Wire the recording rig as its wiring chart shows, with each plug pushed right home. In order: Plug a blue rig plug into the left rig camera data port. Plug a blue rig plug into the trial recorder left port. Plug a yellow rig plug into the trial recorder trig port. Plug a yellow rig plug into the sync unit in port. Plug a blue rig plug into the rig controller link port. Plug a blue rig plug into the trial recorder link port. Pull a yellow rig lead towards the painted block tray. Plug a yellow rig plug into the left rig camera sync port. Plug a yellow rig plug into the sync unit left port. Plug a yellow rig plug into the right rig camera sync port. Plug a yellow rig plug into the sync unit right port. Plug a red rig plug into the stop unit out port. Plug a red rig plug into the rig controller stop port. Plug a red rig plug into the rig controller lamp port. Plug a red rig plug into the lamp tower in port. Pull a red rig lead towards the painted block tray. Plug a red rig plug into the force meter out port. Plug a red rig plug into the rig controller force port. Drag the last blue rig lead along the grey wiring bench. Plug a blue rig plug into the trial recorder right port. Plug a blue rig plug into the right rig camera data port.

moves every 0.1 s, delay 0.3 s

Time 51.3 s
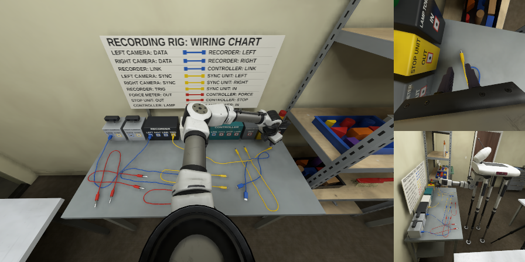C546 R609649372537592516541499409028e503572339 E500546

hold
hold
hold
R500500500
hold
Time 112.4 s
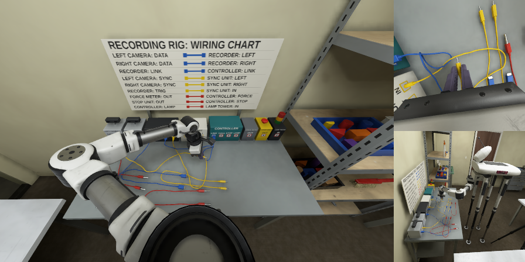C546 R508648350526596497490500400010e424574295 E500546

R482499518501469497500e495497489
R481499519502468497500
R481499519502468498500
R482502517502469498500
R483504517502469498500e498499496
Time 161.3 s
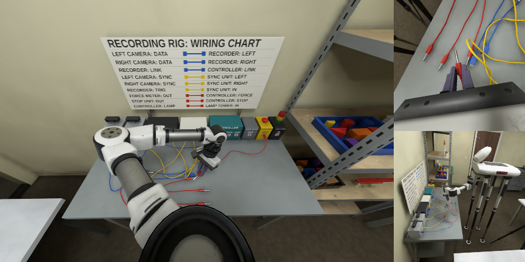C546 R506650325472591470427500568012e439576314 E500546

R517493514500463500500
R517493515500463500500e496503496
R518495516500463500500e496503496
R518496516500463499500e495501495
R519497517500464499500
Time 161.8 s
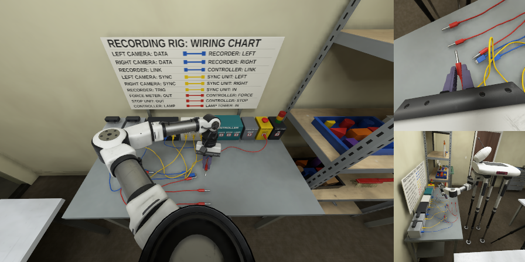C546 R515646332496591459400500509012e438577313 E500546

R519497518501464500500
R520497518500463500500e496499496
R519498518500463500500
R518499518500463500500
R518500518501463500500e497496497
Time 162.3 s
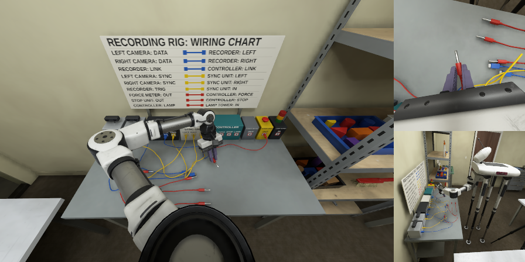C546 R524643340522591465415500447012e437577311 E500546

R518500518501463500500e498492499
R517501519500463500500e500492501
R517501518500463499500e503490503
R516502518500463499500e505488505
R515502517501463500500
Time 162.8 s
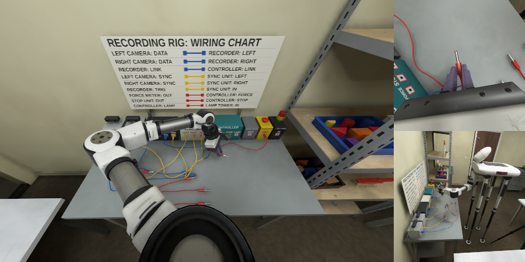C546 R534643350538592486466500406012e436576310 E500546

R514502517500463500500
R514503516500463500500
R512504516500463500500
R511504515500462500500e518497516
R510504514500462499500e521501517
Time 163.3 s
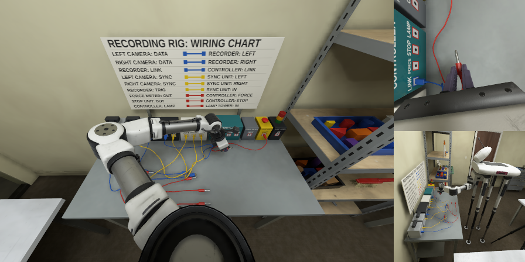C546 R542644359539591512530500404012e439571314 E500546

R510505513500463499500e523507518
R508506512500463500500e527511519
R508506512500464500500e529510519
R507507512500467500500e530509518
R507507513500472500500e527510516
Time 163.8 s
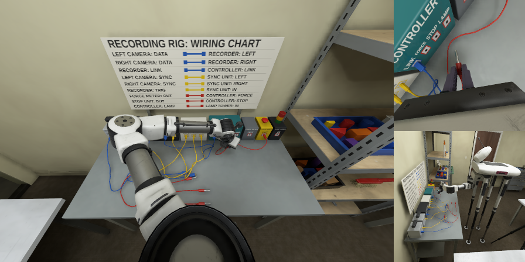C546 R547647366524591533582500442012e449571322 E500546

R505509514500477500500e524509513
R504510514500484500500
R503508515501492500500
R502505511501497500500
hold
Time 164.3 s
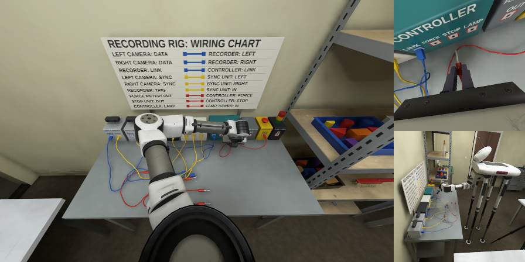C546 R551651373503592540600500492012e463576330 E500546

R500501501
hold
hold
hold
hold
hold
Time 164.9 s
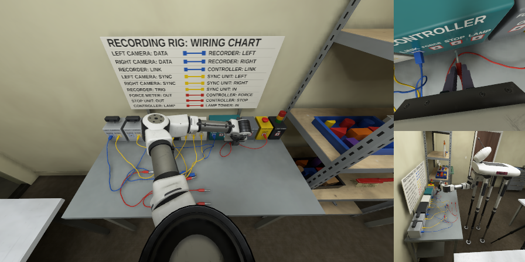C546 R552653377500591541600500500012e467578332 E500546

R501499502
R503499505499499500500
R503500506
R503500506
R502500506
R501500505
R500500504
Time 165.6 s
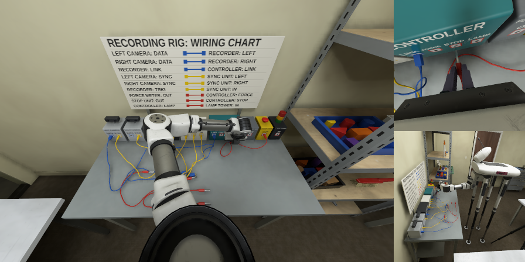C546 R553653379499592540600500501012e468578332 E500546

R500500505
R500500506
R500500508
R500500509
R500500509
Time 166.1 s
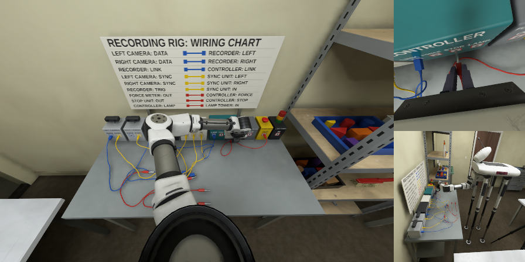C546 R553653382499592540600500501012e469578333 E500546

R500500509e503498501
R500500511e503498501
R500500511e503499501
R500500512e503501501
R500500514e502499501
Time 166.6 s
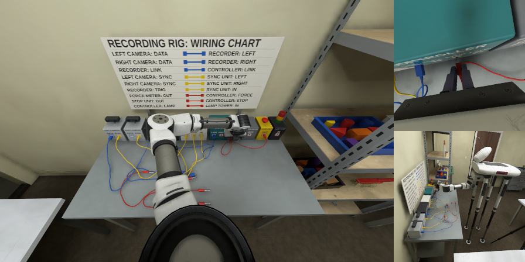C546 R553653386499592540600500501012e470580333 E500546

R500500516
R500500513
hold
R500500504
R500500501
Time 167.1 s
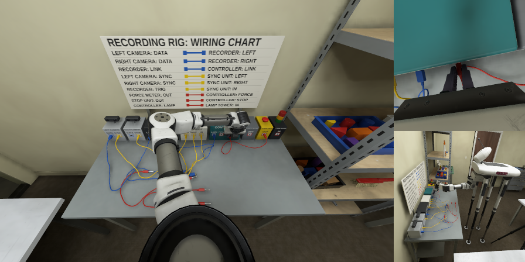C546 R553652389499592539600501501012e472578334 E500546

hold
hold
hold
R500499501501500500518
hold
hold
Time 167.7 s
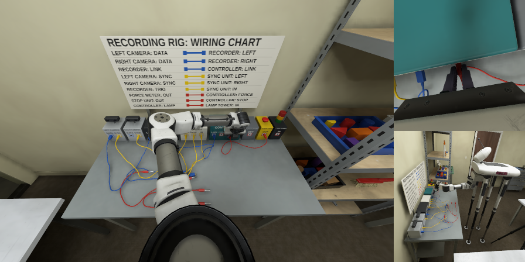C546 R553652389499592540600500501012e471578334 E500546

R500500500
hold
hold
R499495497
R498485493
R495476486500504500500
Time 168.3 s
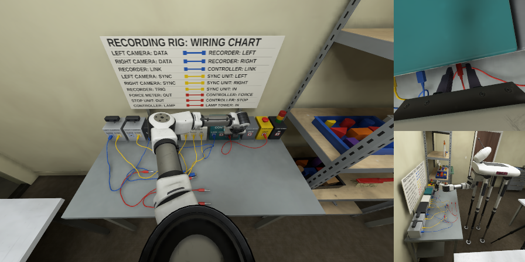C546 R553652389499591540600500501030e471578334 E500546

R491474478500511500500e477480490
R485477471500518500500
R482484466500523500500
R479490463500526500500
R476495461500527500500e454491469
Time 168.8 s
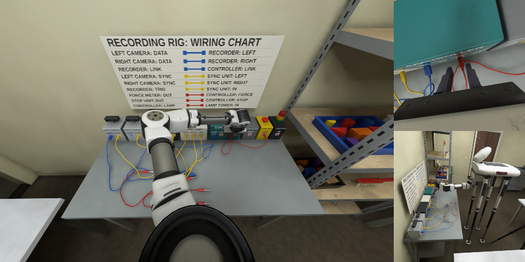C546 R551644383502591541600500494030e466573331 E500546

R474497458500527500500e455490465
R473500456499526501500e458491463
R473503455499525501500e462495461
R472504455499524500500e463495457
R471505454500524500500e466494454
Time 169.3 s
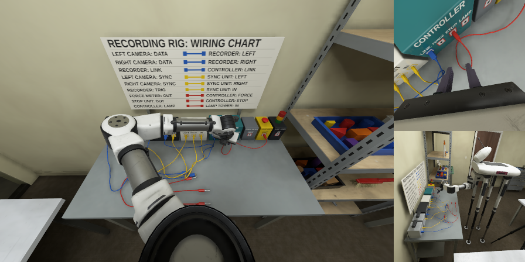C546 R540640364520591536588500452030e444569317 E500546

R471506454500524500500
R472508454499525500500
R473509455499525501500
R474510458499526501500e482492456
R476511461499526500500e486493460
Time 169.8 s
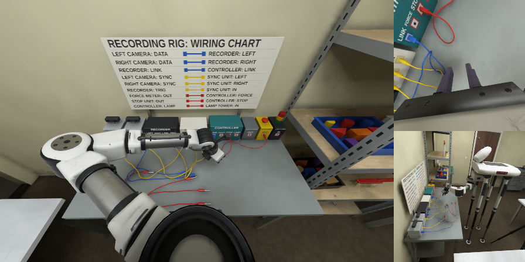C546 R526641341533591525559501419030e425566295 E500546

R479512466499524500500
R482513470500521500500
R485515475500516501500
R487515480500512501500
R491515486499507500500
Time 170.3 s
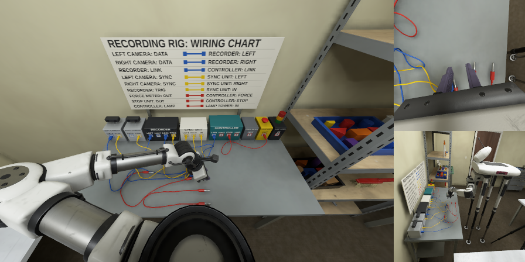C546 R513646320540591508519500402030e416563273 E500546

R495513492499503500500
R498509497
R499504499
hold
R500500500
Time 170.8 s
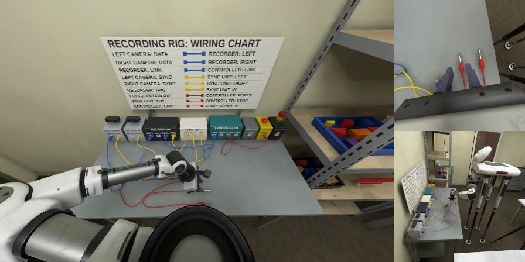C546 R508654311541591500501500400030e413566265 E500546

hold
hold
R500508500500501500500
R501516500500502500500e500508507
R501520500500502499500e501512507
R500519500
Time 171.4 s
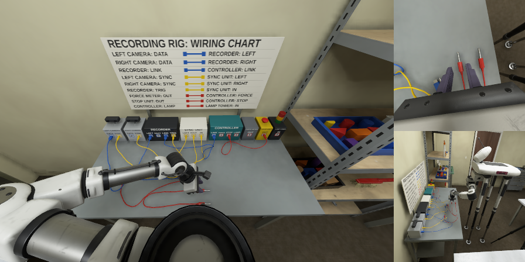C546 R508655311541591500501500400030e413567265 E500546

R500515500
R500511500
R500506500
hold
R500500500
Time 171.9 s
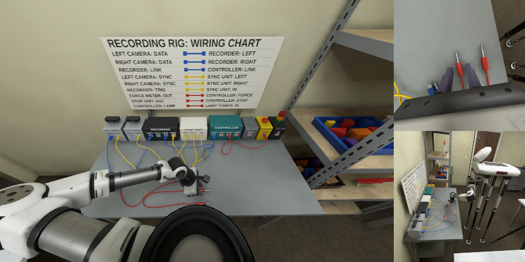C546 R508663311542591499498500400030e414572268 E500546

hold
hold
R500500500500500500469
hold
hold
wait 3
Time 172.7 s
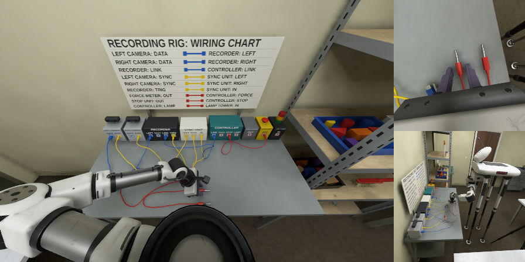C546 R508664310541591499498500400028e414573268 E500546

R500495501
R501487502
R505477506500497500500
R512471512501493500500
R518470520500486500500
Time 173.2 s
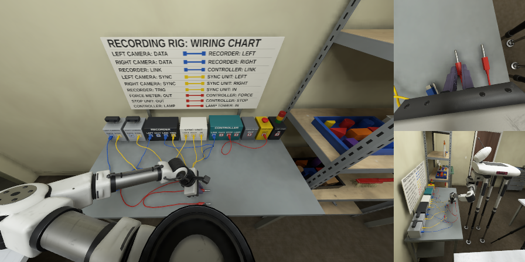C546 R508664311541591499498500400012e414573268 E500546

R524473527500479500500
R528478532500474500500
R531483535501473499500
R533486538501473499500e521508549
R535489539500473499500
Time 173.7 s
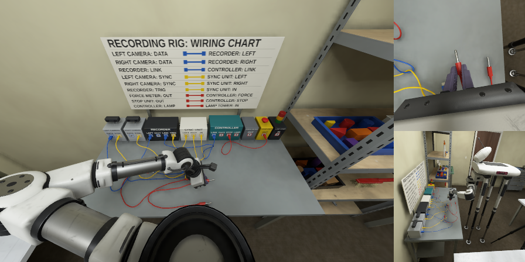C546 R515651318540591507517500401012e415568274 E500546

R536492539500474500500
R536495539500474500500
R536497539501474500500
R536499539501474499500e545512547
R536502538500474499500e547510543
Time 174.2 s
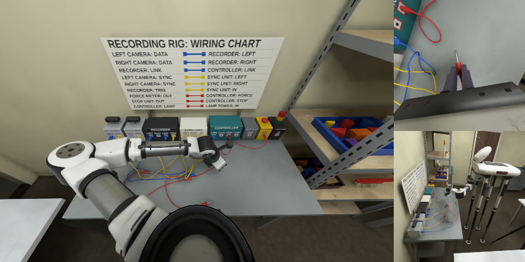C546 R531644337533591524560500420012e427573299 E500546

R535504536500473500500e551510540
R532507533500473500500e550511534
R528509530500473500500e549512528
R524509528500475500500e544510522
R520510525501478500500
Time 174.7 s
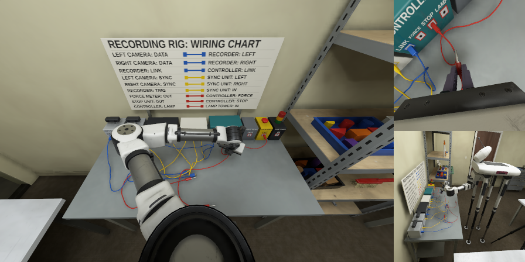C546 R550645357518591536589500455012e450580323 E500546

R516512523501483500500
R511512521500488500500
R507510518500494500500
R503507514500498499500
R501505509
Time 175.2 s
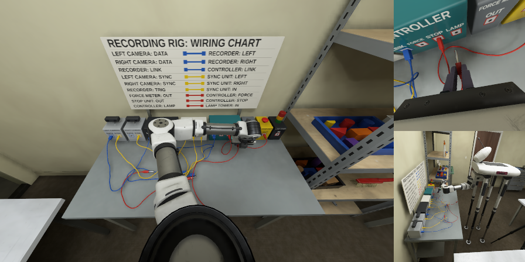C546 R562649371502591541600500494012e472585333 E500546

R500502505
hold
hold
hold
hold
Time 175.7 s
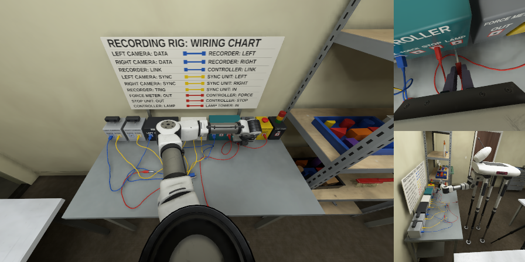C546 R564653377500591540600500500012e476587334 E500546

hold
hold
R502500502
R503500504
R504500505
R503499505
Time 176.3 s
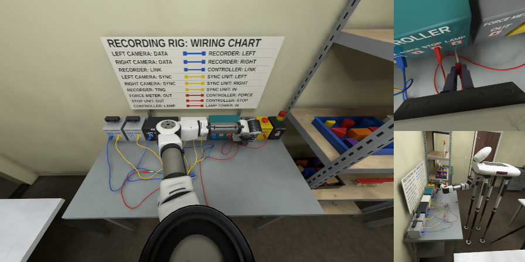C546 R564653377500591540600500499012e476587334 E500546

R502499505e505495502
R501500505e502496501
R500500505
R500500504
R500500506
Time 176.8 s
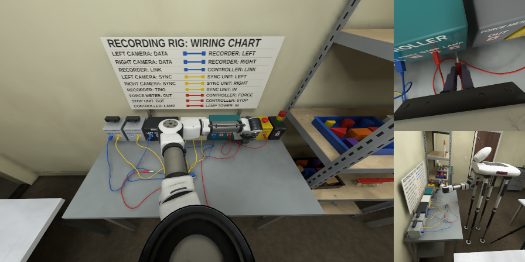C546 R565653380500591541600500499012e478587335 E500546

R500500507
R500500509
R500500509
R500500509
R500500511
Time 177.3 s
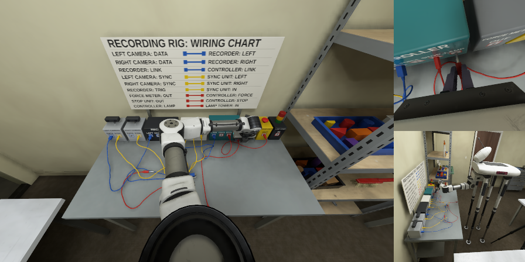C546 R565653383500591540600500500012e478587335 E500546

R500501511
R500500512
R500500513
R500500514
R500500510
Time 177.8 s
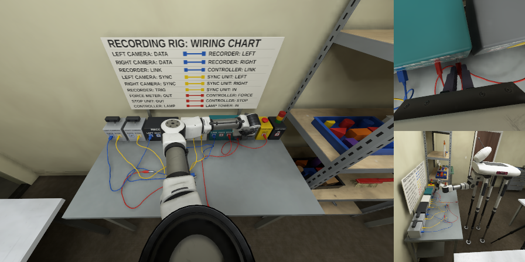C546 R565653386500592539600500500012e480587336 E500546

hold
R500500504
R500500501e498496500
R500500500
hold
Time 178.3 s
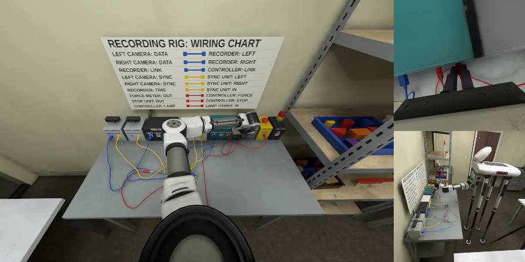C546 R565653389500592539600500500012e481587336 E500546

hold
R500500501500500500522
hold
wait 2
R500500500
hold
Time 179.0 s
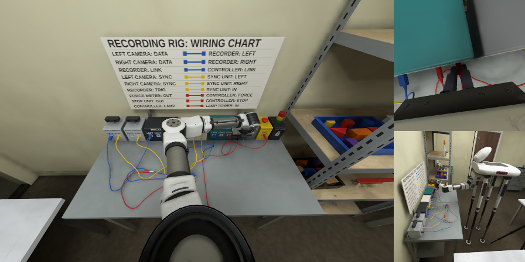C546 R565653389500592540600500500012e480586336 E500546

R500494497
R499484493
R495474486500503500500
R489469478500508500500
R478471472500514500500e461483488
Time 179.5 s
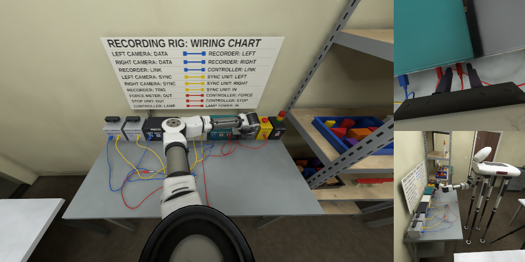C546 R565652388500592540600500500034e480586336 E500546

R467477468500519500500e450482481
R458485468500521501500
R455490471500520501500
R456491476500517500500
R459492480500515500500e454494465
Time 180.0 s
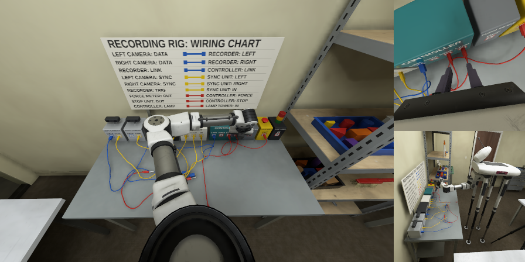C546 R557639377508591540598500482034e465579331 E500546

R465493483500512500500e462493469
R471493486499507500500e472493475
R479494489499503500500
R485494493
R491496495
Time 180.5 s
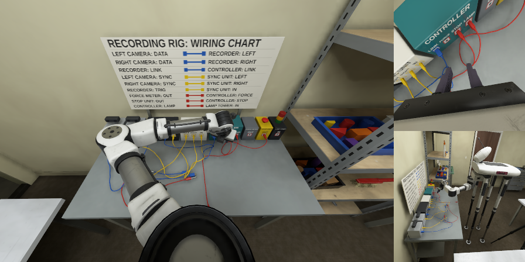C546 R536634365519591537589500455034e440576314 E500546

hold
hold
hold
hold
hold
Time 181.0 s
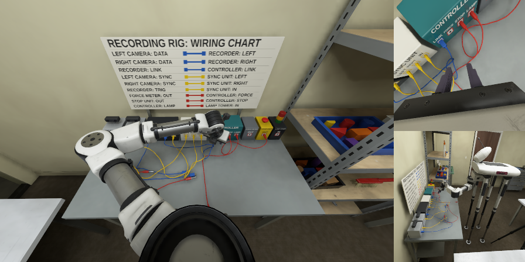C546 R529631361520591536588500452034e433574307 E500546

B500498500
B499495500
B498489500
B496483500
B495477500
B494472500
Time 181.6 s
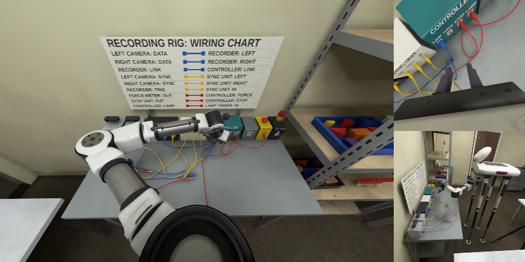C546 R529631361520591536588500452034e433574307 E500546

B494467500
B493463500
B493460500
B492458500
B492456500
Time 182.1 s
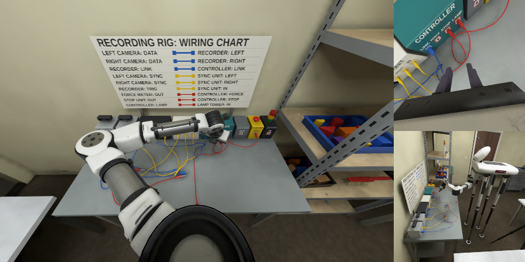C546 R529631361520591536588500452034e432574308 E500546

B491455500
B491455500
B492457500
B492459501
B493461501
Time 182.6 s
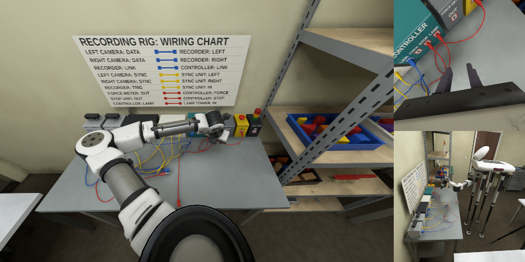C546 R529631361520591536588500452034e431574308 E500546

B493464500
R500500500 B494468500
B495474500
B496479500
B497485500
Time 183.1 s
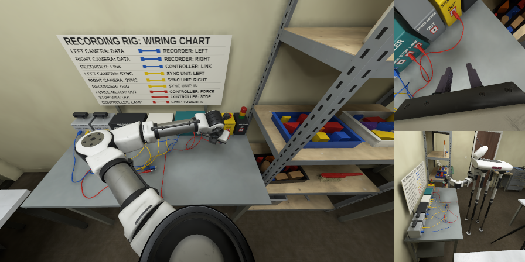C546 R529631361519591536588500452034e431574308 E500546

B498490500
hold
hold
hold
hold
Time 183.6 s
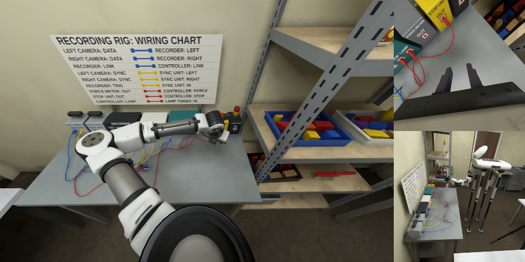C546 R529631362519591536588500452034e433574308 E500546

hold
R490502494500501500496
R478505487500502500500
R466506480500505500500
R459507476500509500500e467501451
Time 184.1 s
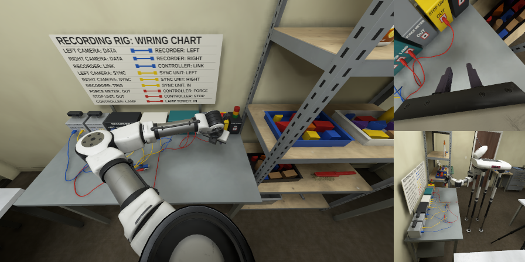C546 R529631361520591536588500452034e433574307 E500546

R453508472500513500500
R449508469500516501500
R447507467499517500500
R447507467499518500500e482500425
R447508467499518500500e489500427
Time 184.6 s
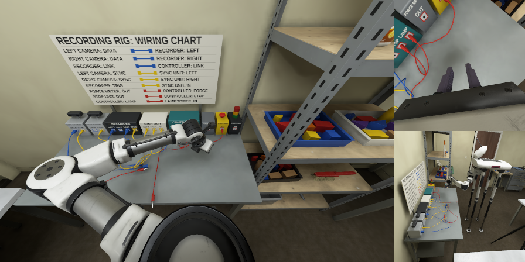C546 R509635350525591533580500440030e420576286 E500546

R447508468500518501500
R447509468500518501500
R447510468499519501500
R448511467499520500500e507504451
R449511468500521500500e508502458
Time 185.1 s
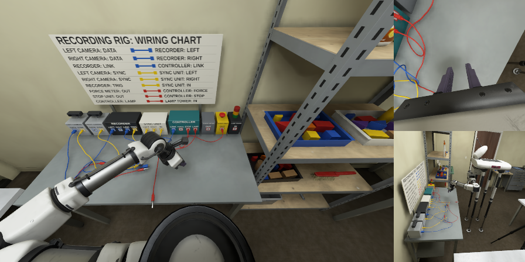C546 R482638333533591524558500418030e411577248 E500546

R451512470500522500500
R455513472499522501500
R462514476499521501500
R469515479500520501500e503504493
R475516484500516500500e502504497
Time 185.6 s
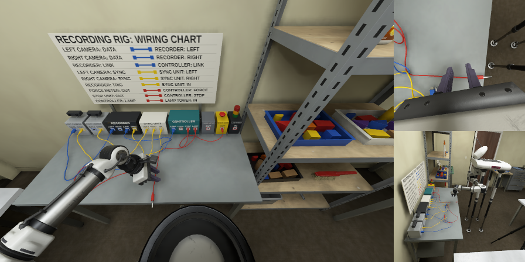C546 R456643317540591511525500403030e415579224 E500546

R480516488500511500500e501503499
R488515493500506501500
R493512497
R498506499
R499503500
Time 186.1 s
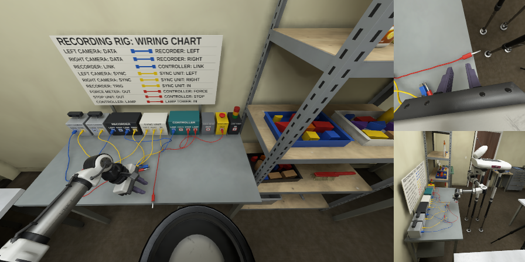C546 R443652309541591500498500400030e417584220 E500546

hold
hold
hold
R502489499500502500500
R503479499500505500500
R504479498500513500500
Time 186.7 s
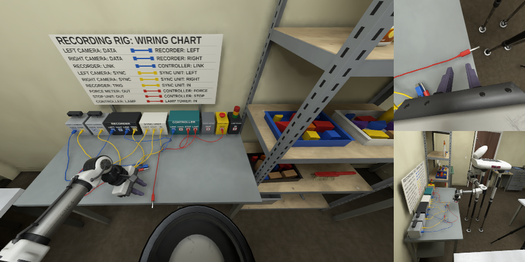C546 R442654308540591499497500400030e417585219 E500546

R506487497499522499500e494490517
R507493496499528500500e493492521
R508496495500531500500e494493522
R509498495500532500500
R508499495500532500500
